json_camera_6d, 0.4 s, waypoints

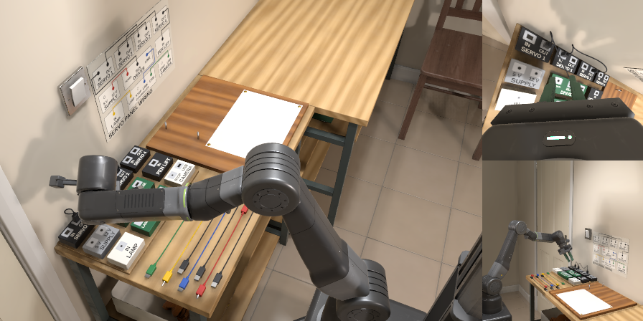R -343 93 1187, -24 29 93, -8 -96 28, 27. Base. Camera 1045, 1 -69 -72
{"arm": {"position": [-0.343, 0.093, 1.187], "rotation": [-0.968, 0.008, -0.249, -0.079, -0.958, 0.276], "gripper": 0.027}, "base": [0.000, 0.000, 0.000]}

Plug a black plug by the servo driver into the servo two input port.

{"arm": {"position": [-0.327, 0.074, 1.204], "rotation": [-0.905, 0.412, -0.104, -0.424, -0.887, 0.183], "gripper": 0.033}, "base": [0.000, 0.000, 0.000]}
